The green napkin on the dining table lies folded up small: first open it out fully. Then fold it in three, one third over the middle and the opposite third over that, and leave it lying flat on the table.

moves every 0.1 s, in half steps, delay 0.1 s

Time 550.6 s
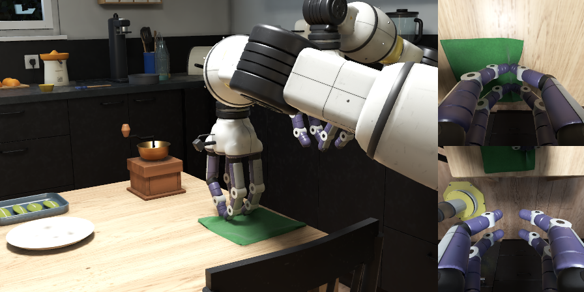C512 R569571607500600500447500585039t529468734i529533735m471533735r471467735e658532669 L509610585500600500446500584000t529508735i529485735m471492735r471511735e522514468

hold
hold
L504484495
L505466490
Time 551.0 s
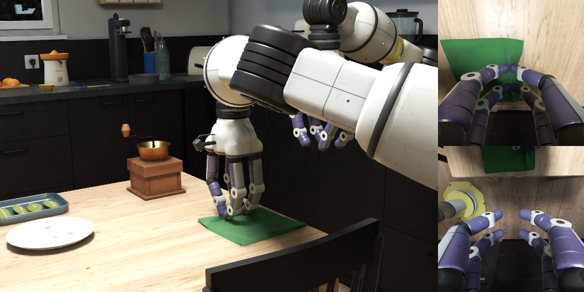C512 R569571607500600500447500585039t529468734i529533735m471533735r471467735e658532669 L509610584500600500446500584000t529508735i529485735m471492735r471511735e522514468

L510448482
L515444479
L511464487
L502486496
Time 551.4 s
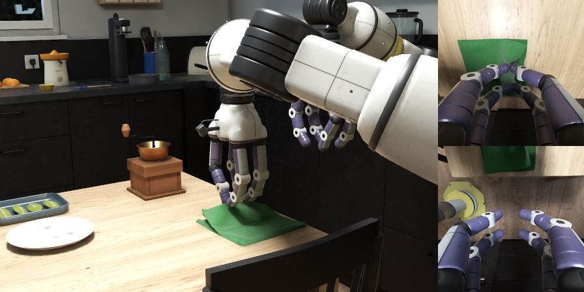C512 R569571607500600500447500585039t529468734i529533735m471533735r471467735e658532669 L511599581499600501446499584000t529508735i529485735m471492735r471511735e522508464

L500502500
hold
hold
hold
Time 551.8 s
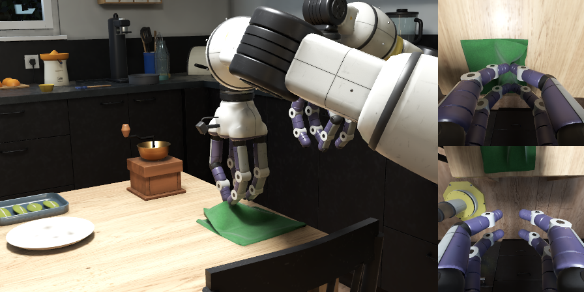C512 R569571607500600500447500585039t529468734i529533735m471533735r471467735e658532669 L511599581500600500446500584000t529508735i529485735m471492735r471511735e522507463

hold
hold
L500500500
hold
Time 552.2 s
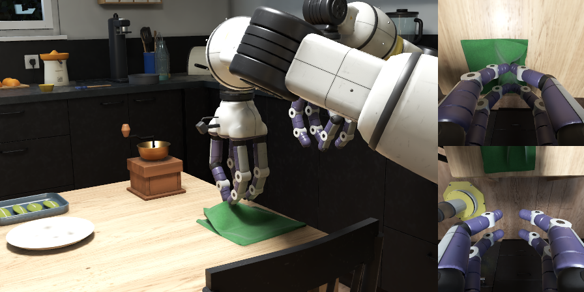C512 R569571607500600500447500585039t529468734i529533735m471533735r471467735e658532669 L511599581500600500446500584000t529508735i529485735m471492735r471511735e523507463

hold
hold
hold
hold
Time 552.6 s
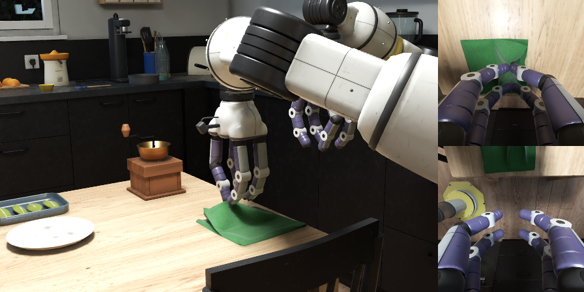C512 R569571607500600500447500585039t529468734i529533735m471533735r471467735e658532669 L511599581500600500446500584000t529508735i529485735m471492735r471511735e523507464

L514468477e502470476
L530436454
L541422436
L545436428
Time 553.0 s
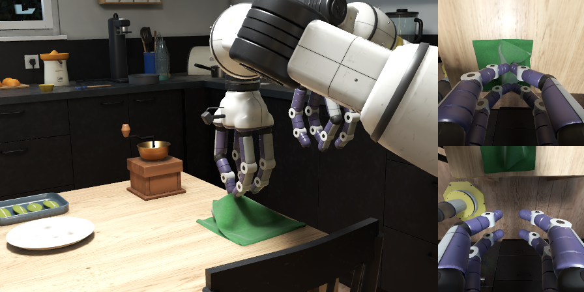C512 R569571607500600500447500585039t529468734i529533735m471533735r471467735e658532669 L515590574499600501446499584000t529508735i529485735m471492735r471511735e523502458

L548456422
L553466414
L556480410e496472423
L556494410
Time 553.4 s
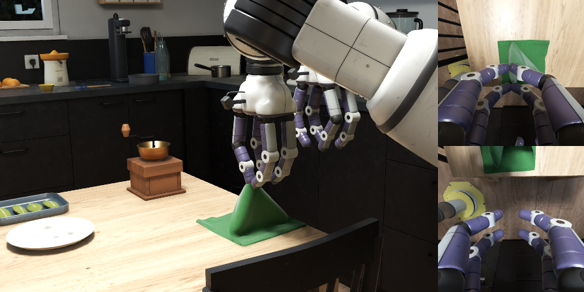C512 R569571607500600500447500585039t529468734i529533735m471533735r471467735e659532669 L526581557498600502446497584000t529508735i529485735m471492735r471511735e521492440

L557510412
L555522413
L551538415
L548550422e489510448
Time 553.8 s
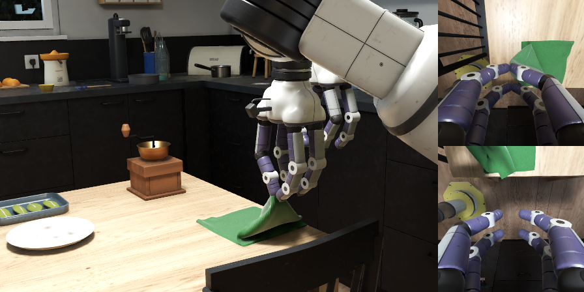C512 R569571607500600500447500585039t529468734i529533735m471533735r471467735e658532669 L538584538498600502446497584000t529508735i529485735m471492735r471511735e519489423

L544566429e489514458
L540572438e488520468
L531574451
L523568465
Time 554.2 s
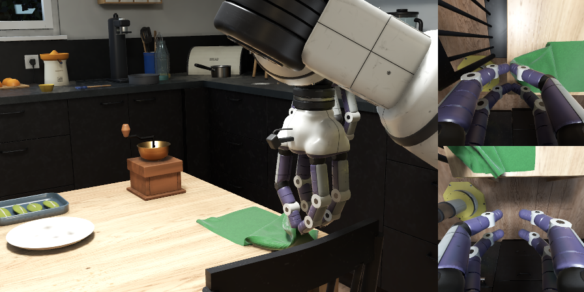C512 R569571607500600500447500585039t529468734i529533735m471533735r471467735e659532669 L547599523498600501446498584000t529508735i529485735m471492735r471511735e517491412

L514556477
L511544484
L506526491
L502510496
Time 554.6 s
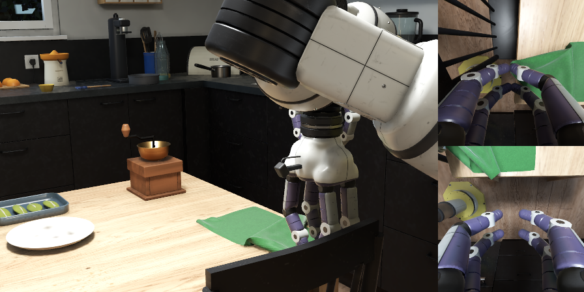C512 R569571607500600500447500585039t529468734i529533735m471533735r471467735e658532669 L551610519500600500446500584000t529508735i529485735m471492735r471511735e515496410

hold
hold
R493500500500502500500e500480496 Li500535483m500534482
R485500502502506499500e498470492 Lt500487492i500523489m500521488r500478488
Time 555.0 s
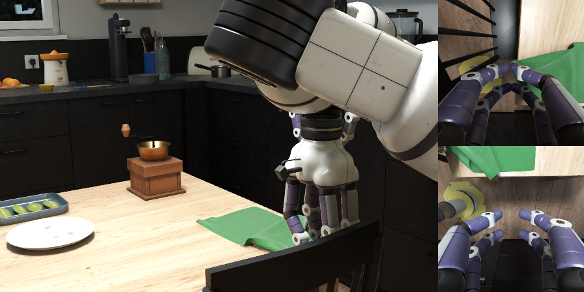C512 R568571607500600500447500585039t529468734i529533735m471533735r471467735e658532669 L551610518500600500446500584000t529508735i529485735m471492735r471511735e514497410

R480498502501508497500e494472490 Lt500508497i500500496m500495496r500503496
R479502501501510497500e490474487 Lt500520499i500484499m500479499r500520499
R478500502503512498500e489472486 Lt500524500i500480500m500476500r500521500
R478500502503510498500e489474486 L501498497t500519501r500518502
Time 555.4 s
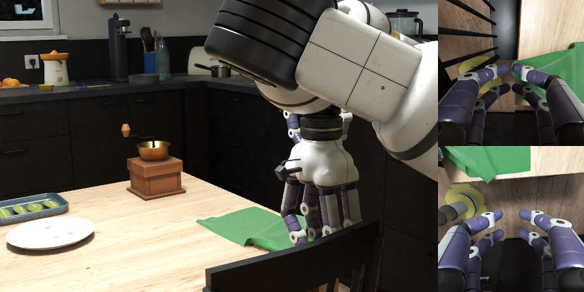C512 R564572607503600501453501588039t529468734i529533735m471533735r471467735e657526666 L551610518500600500446500584017t529521734i529479733m471481733r471520733e514497410

R474500504502510499500e488472484 L502500496t500511501i500493501m500491501
R473504502502512499500e488474484 L502502496t500503500
R473502502503512498500e487474482 L504500495t500499500
R473502502503512498500e483476480 L503496493t500498500
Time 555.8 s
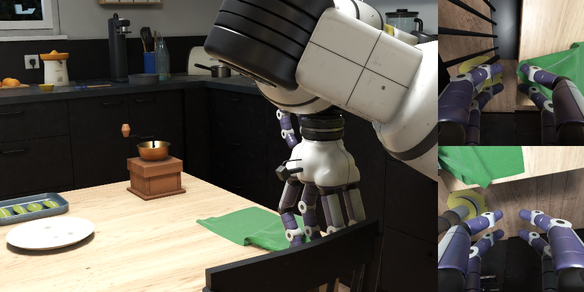C512 R559572608506600502461501592039t529468734i529533735m471533735r471467735e653520662 L551610518500600500446500584043t529535734i529467734m471467734r471532734e514497410

R473504502502512499500e483476480 L502480496
R474506504502512499500e487478482 L503464501500504500500
R474504504502512499500e486478481 L501458509502516496500
R473506502503512498500e485478479 L497464514503528493500
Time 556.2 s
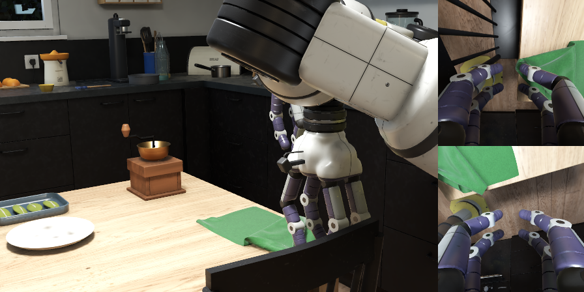C512 R553573608510599502470501595039t529468734i529533735m471533735r471467735e649515658 L552605517500600500449500586041t529533734i529467735m471467735r471533734e515495408

R472508500503512498500e484478477 L493474516502532492500
R473508502502512499500e484478477 L494472525502534492500
R476508503502512499500e485482479 L495476526502534492500
R474510504502512499500e482484478 L491480531502534492500
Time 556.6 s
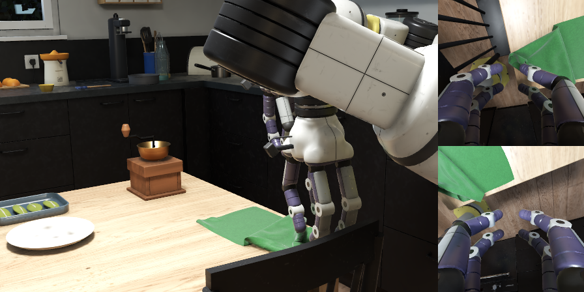C512 R548574609513599502479501598039t529468734i529533735m471533735r471467735e645510652 L551598522506600502471500596041t529533734i529467735m471467735r471533734e514498407

R473512502502512499500e481486476 L493486530502534492500
R473512502502512499500e481488476 L492486533502534492500
R476512503502512496500e479498477 L493488535502534492500
R476512503501512497500e479502480 L491490536500532493500
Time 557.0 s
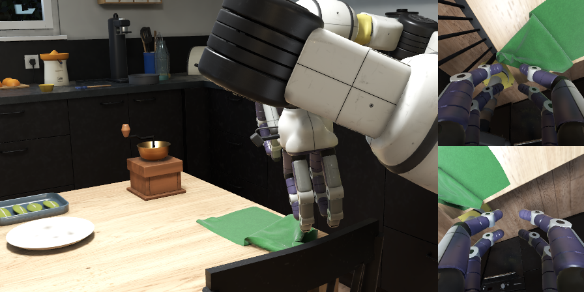C512 R542577609516599501488501599039t529468734i529533735m471533735r471467735e640508646 L550594528513599500498500600041t529533734i529467735m471467735r471533734e512502413

R476516503502512499500e478508483 L494494536499532491500
R478518502502510499500 L493494539499534491500
R478518502501512497500 L492496537499534494500
R478518502502512496500 L492498537499532494500
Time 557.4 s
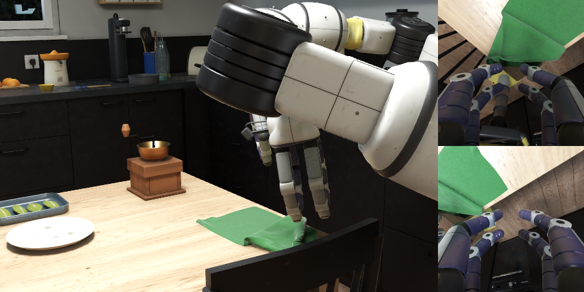C512 R537580610520598500497501600039t529468734i529533735m471533735r471467735e634510642 L548592536520598495524500597041t529533734i529467735m471467735r471533734e511507423

R478518502503512498500 L493498539499534494500
R479520501502512499500 L493500539497534495500e510508562
R482520501501512497500 L495500538497532495500
R482520501501510497500 L494500541497532495500
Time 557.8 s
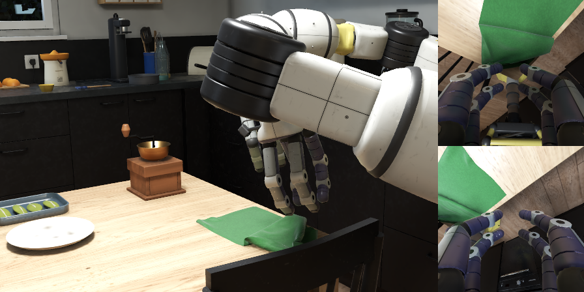C512 R533584610523597498508501600039t529468734i529533735m471533735r471467735e629513637 L547592544523596487549500587041t529533734i529467735m471467735r471533734e511511436

R481520500501510497500 L493502539495534496500
R485520502501510497500 L495502538495534496500
R487520501502510499500 L496502540495534496500
R487520501502510499500 L496502540495534499500
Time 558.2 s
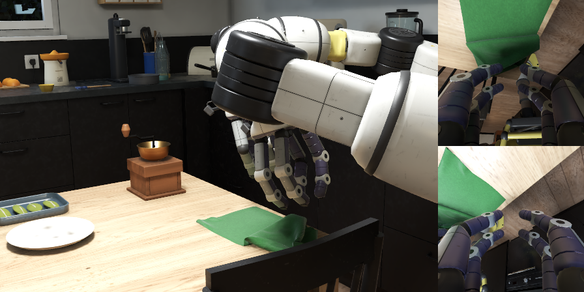C512 R529589610526596495516501599039t529468734i529533735m471533735r471467735e624517633 L545591552524594478570499572041t529533734i529467735m471467735r471533734e515515452

R488518500502508499500 L497504542495534499500e539486577
R491516501500506500500 L497502537495530499500e543472567
R497508499500504500500 L498500520497518502500e528482542
L502500511e516490523
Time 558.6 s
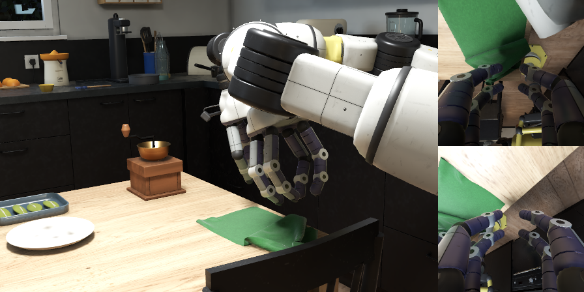C512 R527592611526596492522502598039t529468734i529533735m471533735r471469735e621520631 L544591559523593470583497555041t529533734i529467735m471467735r471533734e521514466

Le513492518
Rr500498500
L504502502
R497500495r500498500 L504522502
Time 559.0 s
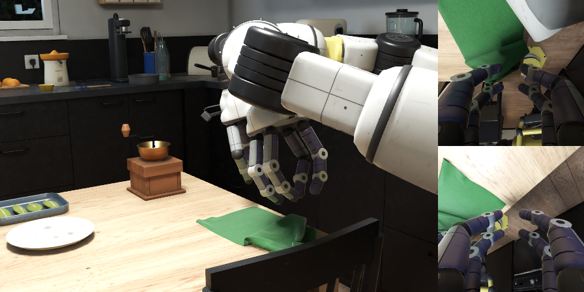C512 R527592611526596491522504597039t529468734i529533735m471533735r471468735e622520632 L544592560523593471583497556041t529533734i529467735m471467735r471533734e521514466

Rr500498500 L501542502493510504500
Rr500497500 L503556501
L504558500
L507554500
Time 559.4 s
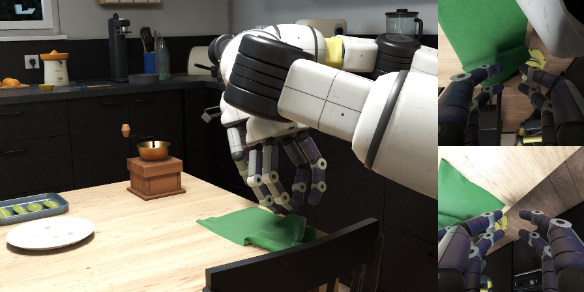C512 R527593611526596492522503598039t529468734i529533735m471533735r471469734e622521633 L543599560522594475583496556041t529533734i529467735m471467735r471533734e519516464

Rr500495500 L508546502
L508536502
Rr500493501 L508526502e523500542
Rr500494501 L508516502
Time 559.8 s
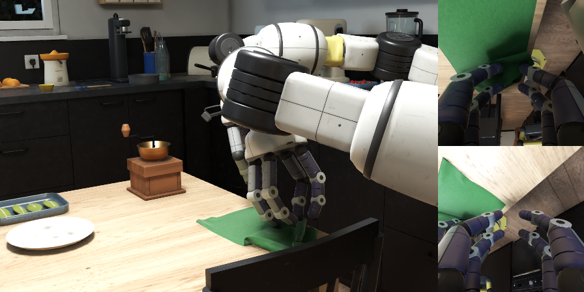C512 R527592611525597493520501598039t529468734i529533735m471533735r471468734e623520632 L543607560524593472583496556041t529533734i529467735m471467735r471533734e518522465

hold
Rr500494501
hold
L507506500t500496500i500504500m500505500r500495500
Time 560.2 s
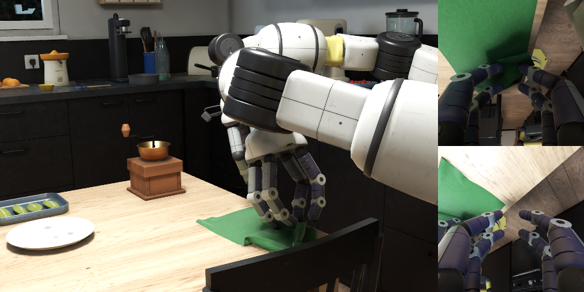C512 R527593611525597494520501598039t529468734i529533735m471533735r471468735e622520632 L543608560523593472583496556040t529533734i529467734m471467735r471533734e519522466

L506504499
Rr500494500 L503502498t500496500m500505500r500495500
L501502497t500496500i500504500m500505500r500495500
L501502497t500496500i500504500m500505500r500495500
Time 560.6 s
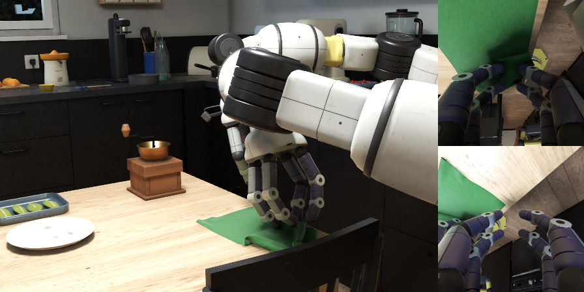C512 R527592611526596494520501598039t529468734i529533735m471533735r471467735e622520632 L543607560523593471583496555032t529529734i529471734m471472735r471528734e519522466

R498498497 L501502497t500496500m500505500r500495500
L501502497t500496500i500504500m500505500r500495500
Rr500497500 L498502497t500496500i500504500m500505500r500495500
L498502497t500496500m500505500r500495500
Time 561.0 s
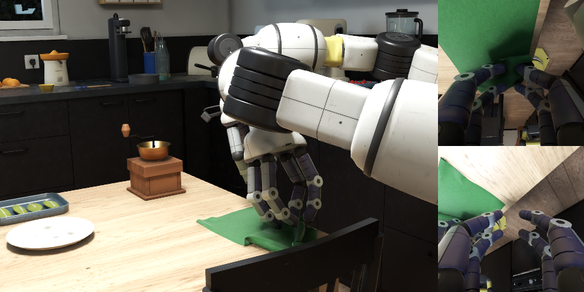C512 R527592611526596494521500598039t529468734i529533735m471533735r471465735e622520631 L542607559522593471584497554022t529523734i529475734m471478735r471522735e519521466

Rr500498500 L498502497t500496500i500504500m500505500r500495500
Rr500499501 L498502497t500496500i500504500m500505500r500495500
L497502495t500496500m500505500r500495500
Rr500500501 L495502496t500496500i500504500m500505500r500495500
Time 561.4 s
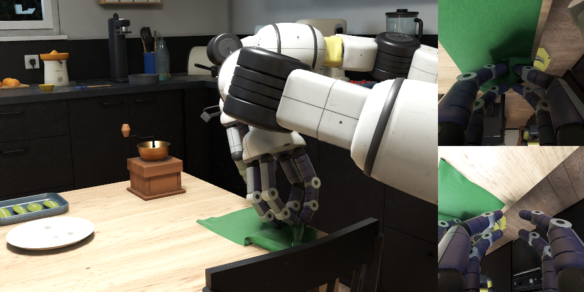C512 R527592611527596494521500598039t529468734i529533735m471533735r471464735e621520631 L541607558521593470585498553013t529518734i529480734m471484735r471516735e519521466

Rr500501500 L495500496t500496500i500504500m500505500r500495500
L496500498t500496501m500505500r500495500
Rr500502499 L496500498t500496501i500504501m500506500r500495500
Lt500495500i500504500m500506499r500494499
